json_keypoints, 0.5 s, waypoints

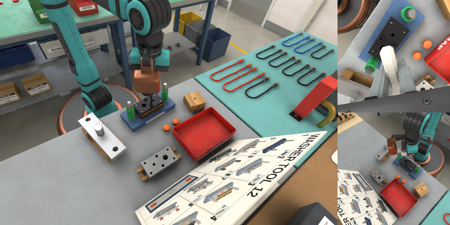R 489 141 167, 0 -1 -100, 55 84 0, 15. Camera 892 -63 575, -51 37 -77, 52 85 6
{"arm": {"points": [488.8, 142.2, 287.2, 479.5, 126.5, 167.3, 498.8, 156.1, 167.1]}}

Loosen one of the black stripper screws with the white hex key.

{"arm": {"points": [489.7, 141.8, 284.6, 484.2, 132.6, 164.6, 495.2, 149.3, 164.5]}}
